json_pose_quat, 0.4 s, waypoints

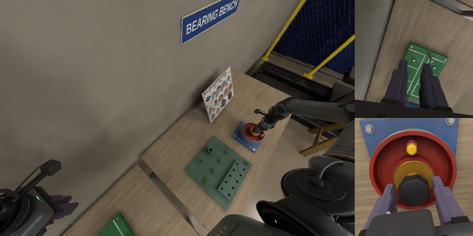R 194 -723 994, 0 1 -100, -31 95 1, 54. L 358 240 1352, 0 0 -100, -91 -42 0, 21. Base. Head -34 59. Camera 216 -38 1764, 42 -29 -86, -57 -82 0
{"right": {"position": [0.194, -0.723, 0.994], "rotation": [0.002, -0.157, 0.988, 0.003], "gripper": 0.054}, "left": {"position": [0.358, 0.240, 1.352], "rotation": [0.002, 0.841, -0.541, 0.000], "gripper": 0.021}, "base": [0.000, 0.000, 0.000], "head": [-0.602, 1.031]}

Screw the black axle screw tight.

{"right": {"position": [0.195, -0.723, 0.994], "rotation": [0.001, -0.160, 0.987, 0.001], "gripper": 0.014}}
